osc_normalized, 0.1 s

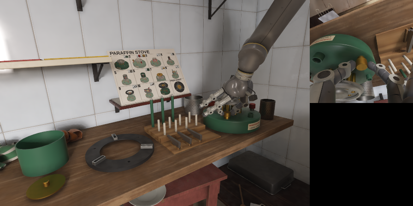R 610 68 99, 38 9 -92, 0 100 10, 28, tips 0 -26 176, 30 124 157, 0 25 178, -30 122 159. Base. Camera -77 487 355, 96 -12 -25, -14 -99 -6

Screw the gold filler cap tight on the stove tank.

[0.000, 0.000, 0.000, 0.000, 0.000, 0.000, 0.86, 0.000, 0.009, -0.008, 0.000, -0.007, 0.007, 0.000, -0.013, -0.008, 0.000, -0.021, 0.020, 0.000, 0.000, 0.000]
